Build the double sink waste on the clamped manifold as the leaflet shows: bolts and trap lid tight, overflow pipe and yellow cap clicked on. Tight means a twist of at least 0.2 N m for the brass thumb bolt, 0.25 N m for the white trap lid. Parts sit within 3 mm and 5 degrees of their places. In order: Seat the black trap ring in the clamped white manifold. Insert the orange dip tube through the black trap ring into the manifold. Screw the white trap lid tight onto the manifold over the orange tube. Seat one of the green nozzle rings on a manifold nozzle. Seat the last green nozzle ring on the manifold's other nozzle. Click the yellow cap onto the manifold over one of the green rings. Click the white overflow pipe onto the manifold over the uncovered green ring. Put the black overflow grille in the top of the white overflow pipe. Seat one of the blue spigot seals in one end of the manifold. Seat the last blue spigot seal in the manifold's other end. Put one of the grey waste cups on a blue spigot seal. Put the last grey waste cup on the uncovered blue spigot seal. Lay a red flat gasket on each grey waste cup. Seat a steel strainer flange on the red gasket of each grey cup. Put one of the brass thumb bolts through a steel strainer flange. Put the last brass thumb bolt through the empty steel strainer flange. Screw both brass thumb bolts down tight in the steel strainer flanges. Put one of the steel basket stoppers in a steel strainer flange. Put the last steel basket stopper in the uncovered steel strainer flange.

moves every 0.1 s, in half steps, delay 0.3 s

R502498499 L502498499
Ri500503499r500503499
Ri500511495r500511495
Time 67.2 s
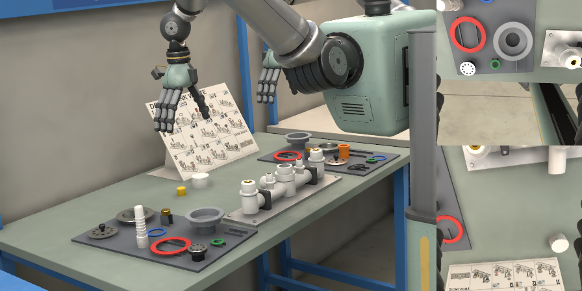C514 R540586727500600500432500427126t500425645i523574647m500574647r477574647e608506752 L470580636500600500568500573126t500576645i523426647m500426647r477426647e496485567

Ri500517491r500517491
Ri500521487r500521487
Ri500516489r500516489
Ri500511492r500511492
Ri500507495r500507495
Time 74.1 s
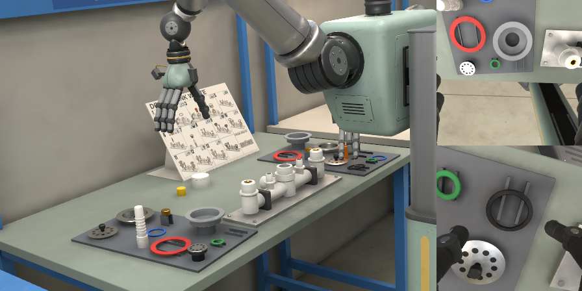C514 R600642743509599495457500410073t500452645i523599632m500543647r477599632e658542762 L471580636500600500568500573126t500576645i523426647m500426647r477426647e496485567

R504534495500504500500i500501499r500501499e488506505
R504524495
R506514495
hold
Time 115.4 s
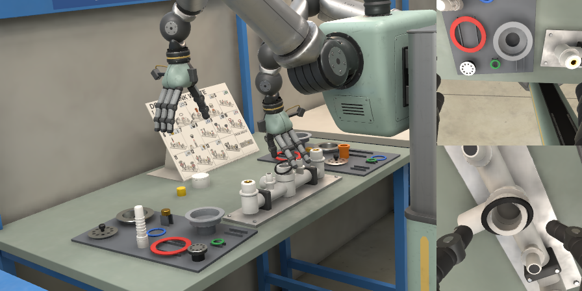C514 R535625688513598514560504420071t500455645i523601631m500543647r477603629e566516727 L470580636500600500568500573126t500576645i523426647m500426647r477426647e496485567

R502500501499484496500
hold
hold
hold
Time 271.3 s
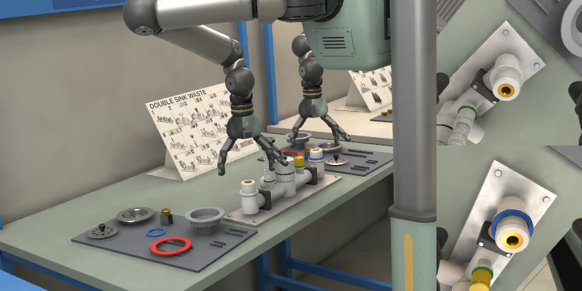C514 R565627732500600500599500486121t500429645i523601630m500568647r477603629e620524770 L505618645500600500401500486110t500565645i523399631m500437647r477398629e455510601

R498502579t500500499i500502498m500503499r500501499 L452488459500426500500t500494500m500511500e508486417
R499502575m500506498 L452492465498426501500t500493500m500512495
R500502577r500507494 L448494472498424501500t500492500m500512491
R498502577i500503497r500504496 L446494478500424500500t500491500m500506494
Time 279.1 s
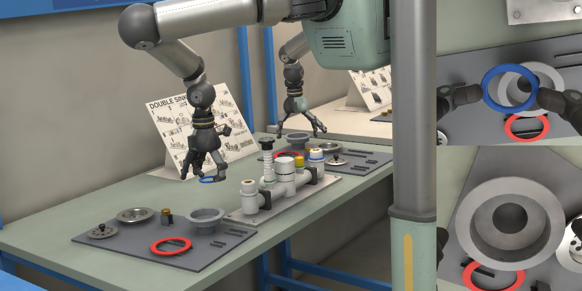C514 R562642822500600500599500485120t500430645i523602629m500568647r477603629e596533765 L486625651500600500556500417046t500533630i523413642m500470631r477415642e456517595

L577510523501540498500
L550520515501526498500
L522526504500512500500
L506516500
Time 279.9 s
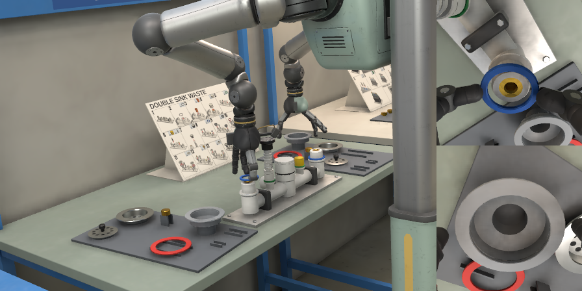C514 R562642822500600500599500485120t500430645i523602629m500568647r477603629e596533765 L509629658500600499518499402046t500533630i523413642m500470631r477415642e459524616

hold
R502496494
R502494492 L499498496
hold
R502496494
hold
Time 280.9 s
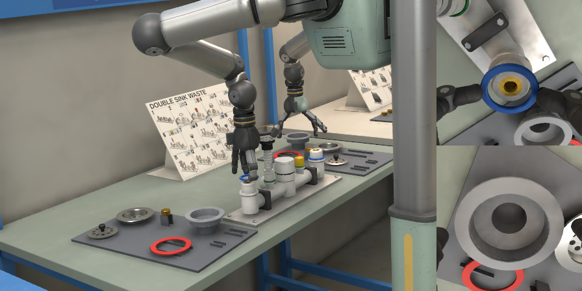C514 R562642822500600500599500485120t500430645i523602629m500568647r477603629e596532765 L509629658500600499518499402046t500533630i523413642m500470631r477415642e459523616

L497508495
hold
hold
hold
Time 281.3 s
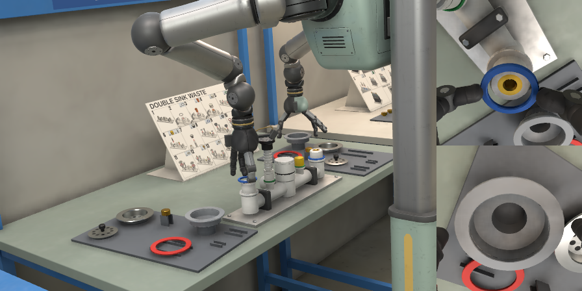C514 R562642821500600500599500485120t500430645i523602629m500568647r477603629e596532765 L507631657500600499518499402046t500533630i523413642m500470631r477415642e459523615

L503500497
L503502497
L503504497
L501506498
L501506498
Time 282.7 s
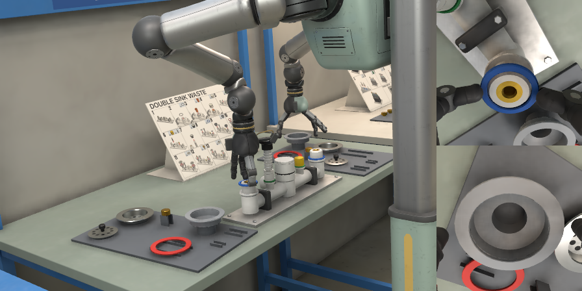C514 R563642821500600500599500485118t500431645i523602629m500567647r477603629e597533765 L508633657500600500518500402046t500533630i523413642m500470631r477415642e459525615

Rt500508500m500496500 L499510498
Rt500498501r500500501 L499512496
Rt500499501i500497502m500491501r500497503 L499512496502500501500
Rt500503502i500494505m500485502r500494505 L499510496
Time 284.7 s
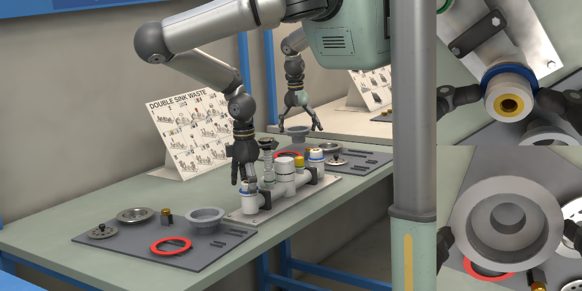C514 R563634818500600500599500485099t500438645i523579645m500556647r477583643e606525769 L508638657500600500518500402046t500533629i523413641m500469631r477415642e460528615

R504460403e557474504 L499494498t500502502i500489492r500489493
R503464399e543474502 L499492498i500487490r500487490
R503470399e538484499 L499490498r500490492
R504474397e530492498 L500486500t500501500i500494495r500493494
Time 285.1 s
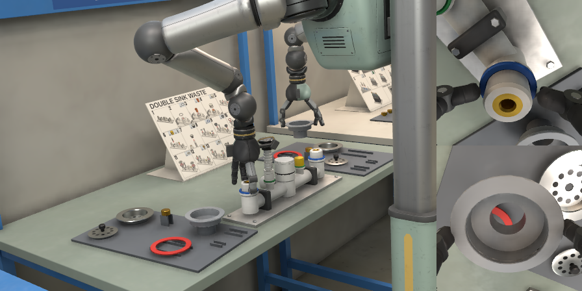C514 R564626801500600501599500486099t500438645i523578645m500556647r477579645e622518771 L508637657500600500518500402052t500535632i523409639m500465634r477410639e460528615

R504476397 L501482498t500501501r500495496
R502474401500498500500 L501476498i500496497
R503476399 L501470498
R503480399 L499462498i500496497r500499499
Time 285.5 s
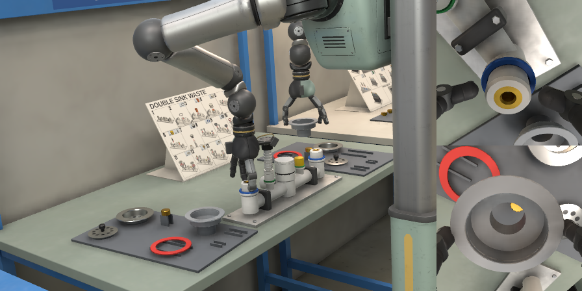C514 R564620779500600500599500486099t500438645i523577645m500556647r477578645e630515771 L508634657500600500518500402053t500536632i523406636m500465635r477399631e459526615

R500482396 L499456498i500496496e495464503
R500482400 L501454498i500496496e496464505
R503482399498498499500e470496504 L501448498
R504484401e459488505 L499452496i500498498
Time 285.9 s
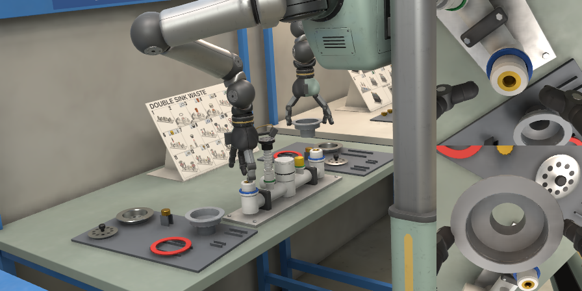C514 R565615757500600501599500486099t500438645i523577645m500556647r477578645e630515771 L507626657500600500518500402054t500536633i523402633m500465635r477398629e458521614

R503486399e439480503 L499458496
R502494402e429480502 L501468496
R502502417 L501476498
R501514446 L501486498
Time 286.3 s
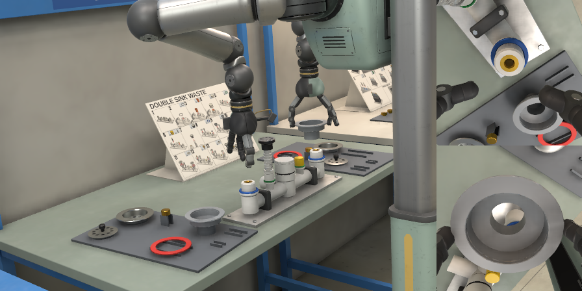C514 R565612735500600500599500487099t500438645i523577645m500556647r477578645e621513772 L507616657500600500518500402054t500536633i523404635m500465635r477397629e457514614

R500522473
R501516490
hold
hold
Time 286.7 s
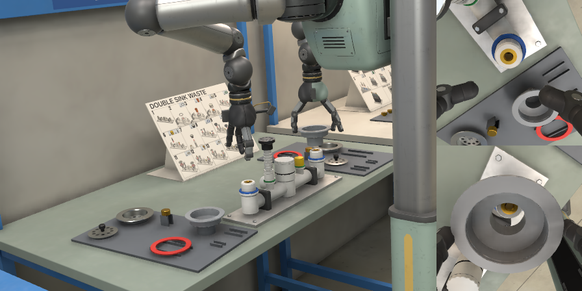C514 R565615723500600500599500487099t500438645i523577645m500556647r477578645e611514771 L507613657500600500518500402054t500536633i523404635m500465635r477397629e457511613

hold
hold
hold
R500500500
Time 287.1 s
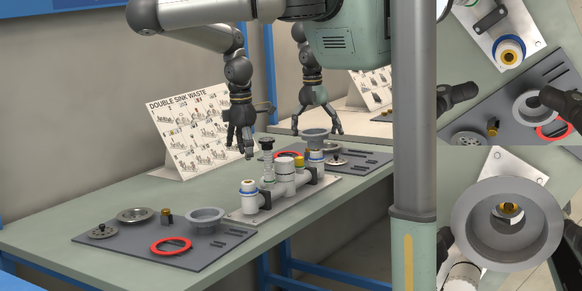C514 R565616723500600500599500487099t500438645i523577645m500556647r477578645e611515771 L507613657500600500518500402054t500536633i523404635m500465635r477397629e457511613

R499500502
hold
hold
hold
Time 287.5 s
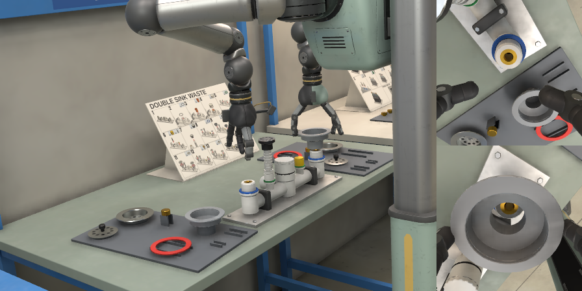C514 R565616723500600500599500487099t500438645i523577645m500556647r477578645e611515771 L507613657500600500518500402054t500536633i523404635m500465635r477397629e457511613

Lt500502502i500497498m500499502
Lt500511508m500490507
Lt500525513i500494494m500476512
Lt500531510i500495496m500467509
Li500496496m500473504
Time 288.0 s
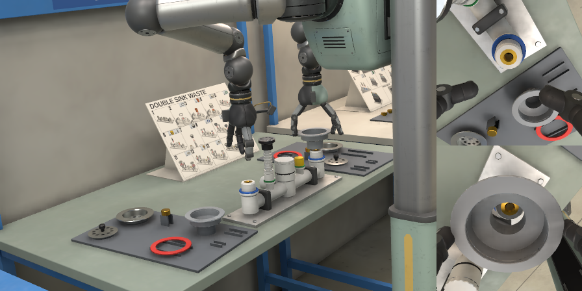C514 R565616723500600500599500487099t500438645i523577645m500556647r477578645e611515771 L507613657500600500518500402060t500539636i523403634m500462638r477397629e457511613

Lt500515501m500485500
Lt500509500i500499499
Lt500506499
hold
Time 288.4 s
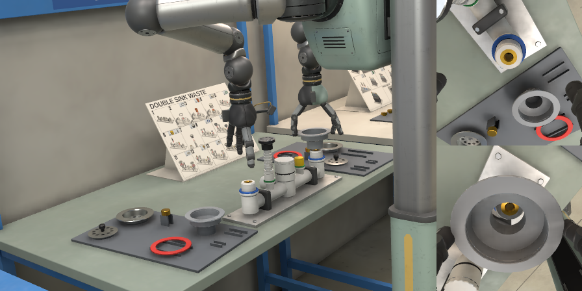C514 R565616723500600500599500487099t500438645i523577645m500556647r477578645e611515771 L507613657500600500518500402125t500570646i523398630m500427647r477397629e457511613

R503500497 L496500493500508500500t500497499m500504500
R505502497504500501500 L484504483500520500500t500496499m500505500
R506502495 L471512472500532500500t500496500m500505500
R506500495501500502500 L459522463500546500500t500497501i500501501m500505502r500502501
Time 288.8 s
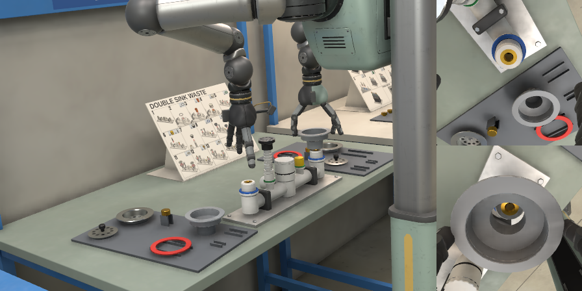C514 R565616723500600500599500487099t500438645i523577645m500556647r477578645e611515771 L507613657500600500516500401126t500574645i523397629m500427647r477397629e457511613

R503502497 L450528456500554500500t500499500i500499500m500501500r500500501
R503508497 L444526450500558500500t500499501i500500501m500503501
R503514497 L441526451502562501500t500496501i500504504m500508501r500502502e502498421
R502518499 L439530453502564501500t500500499i500501500m500499499r500499500e505494428
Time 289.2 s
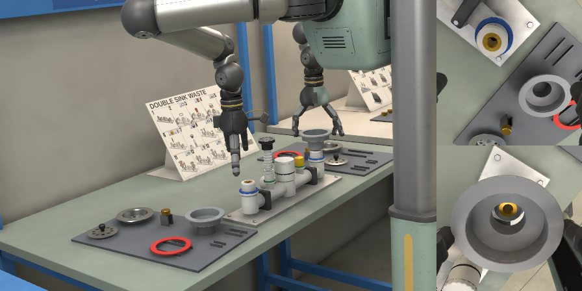C514 R566617723499600502599501487099t500438645i523577645m500556647r477578645e612516771 L498618649500600500483500401119t500570646i523397629m500433648r477399630e455513600

R501518498 L440532455500562500500i500499499e507500440
R502518499 L444534456500558500500t500502499e512516439
R502516499 L454534464499550502500e510524447
R502512499 L468530474499536502500
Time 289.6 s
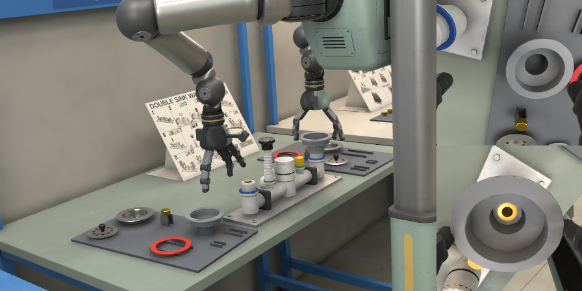C514 R566621723499600502599501487099t500438645i523577645m500555647r477578645e611518771 L485624639500600500441500419116t500568645i523399630m500435647r477398629e456512584

R502508501 L483522487500522500500
L495508496
hold
hold
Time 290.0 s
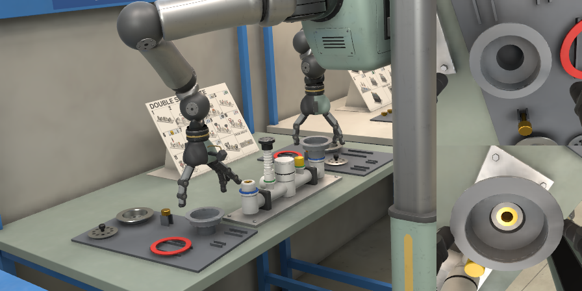C514 R566624723499600502599501487099t500438645i523577645m500555647r477578645e611520770 L477631633500600500420500439119t500570645i523397629m500433647r477397629e458516576

L502498499
hold
L502498499
L504498499
hold
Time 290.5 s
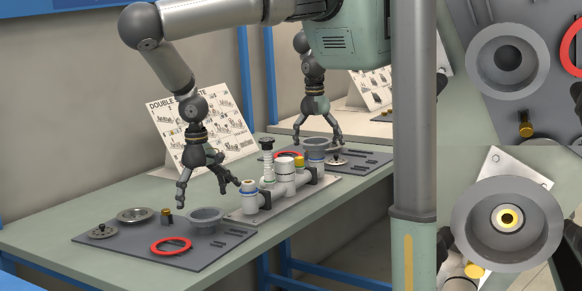C514 R566624723499600502599501487099t500438645i523577645m500555647r477578645e611520770 L477631633500600500420500440119t500570645i523397629m500433647r477397629e458516576

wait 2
L502514501
L503530503
R502500499 L504538501
L502538499
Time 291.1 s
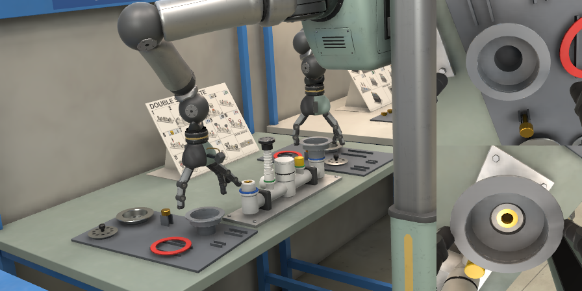C514 R566624723499600502599501487099t500438645i523577645m500555647r477578645e611520770 L477631633500600500420500440120t500570645i523397629m500433647r477397629e458517576

L501532498
L500522500501502502500
L500512500
hold
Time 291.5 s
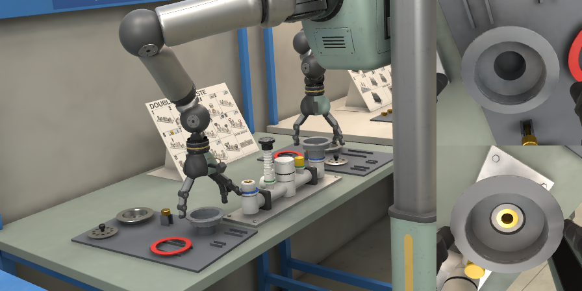C514 R566624723499600502599501487099t500438645i523577645m500555647r477578645e611520770 L477640634500600499420500440120t500570645i523397629m500433647r477397629e458521579

hold
hold
L505500497t500495500m500504500
L507504496t500492500m500507500
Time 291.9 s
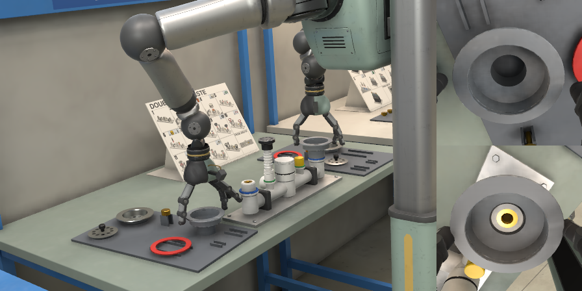C514 R566624723499600502599501487099t500438645i523577645m500555647r477578645e611520770 L477642634499600500420500440120t500570645i523397629m500433647r477397629e458522580

L505504497501498498500t500489500m500510500
Lt500490500m500505500
L501498498500500500500m500505500
Lt500503500
Lt500503501i500503502m500510501r500503503
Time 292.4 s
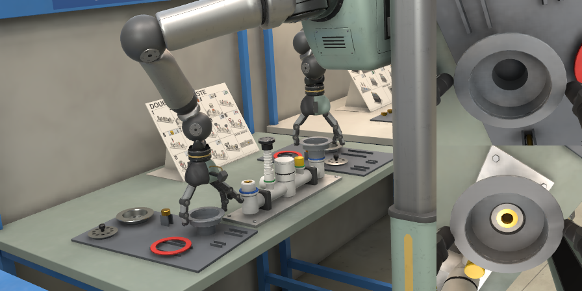C514 R566624723499600502599501487099t500438645i523577645m500555647r477578645e611520770 L477643634500600500420500440103t500561645i523397629m500441647r477397629e458523579

Lt500498502i500506505m500515502r500506505
L502494499t500493502i500506505r500506505
L502490499t500488501i500506505m500513500r500506505
L502484501t500487501i500506505r500506505
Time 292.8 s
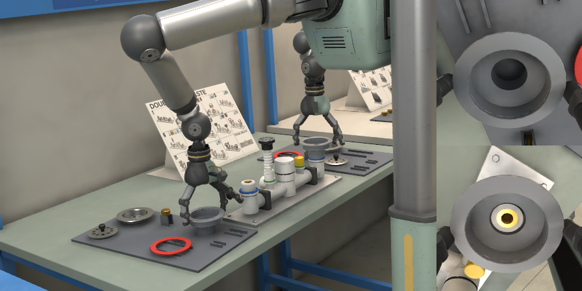C514 R566624723499600502599501487099t500438645i523577645m500555647r477578645e611520770 L477643633500600500420500440101t500563645i523399630m500444647r477398630e458523579

L502480501i500507505r500506505
L502476499t500490501i500507504m500514501r500506505
L504476499i500507504m500515501
L504484501i500507504
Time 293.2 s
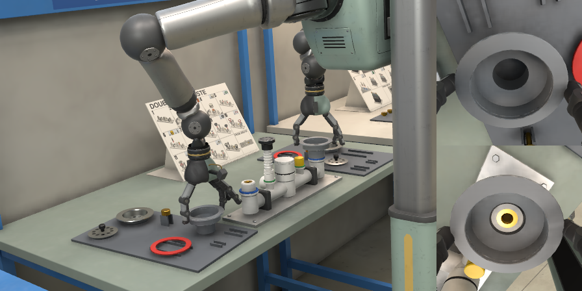C514 R566624723499600502599501487099t500438645i523577645m500555647r477578645e611520770 L477641634500600500420500440098t500561646i523406636m500445647r477406636e458521578

L502494499i500507504
Li500507504
hold
L502494501i500504502r500499499
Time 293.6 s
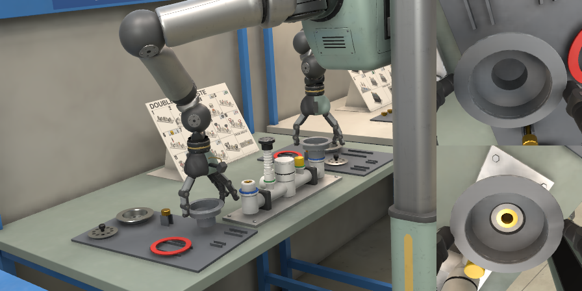C514 R566624723499600502599502487099t500438645i523577645m500555647r477578645e611520770 L478637634500600500420500440098t500561646i523415641m500445647r477412641e458520577

L508480502500502500500e497486510
L515462506500506500500
L526444516500514500500
L541430525500520500500
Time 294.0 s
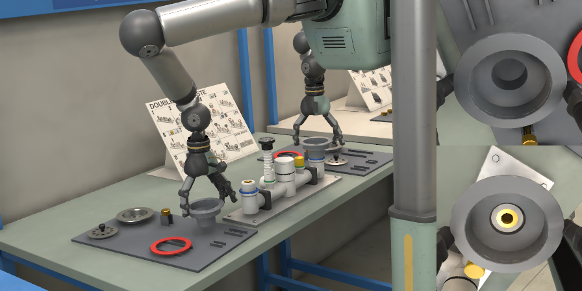C514 R566624723499600502599501487099t500438645i523577645m500555647r477578645e611520771 L478636634500600500420500440098t500560645i523421645m500445647r477414642e458519577

L550420534499526502500
L553422539499530502500
L557424546500534500500e489460572
L560432545498536499500e494460582
